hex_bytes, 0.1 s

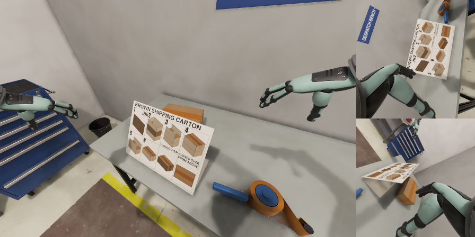R 262 176 242, 10 96 25, -82 -6 57, 81, tips 13 -10 103, 18 89 104, 3 89 105. L -388 227 283, -19 94 28, -84 0 -55, 81, tips 13 11 103, 18 -89 104, 4 -89 106. Base. Head 12 31. Camera 567, -2 63 78, 100 3 0

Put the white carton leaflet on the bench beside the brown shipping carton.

80F7B27F28077C679D0008008008008008008008008008008077FE7F9800800800000800800800800800800800800800800800800800800
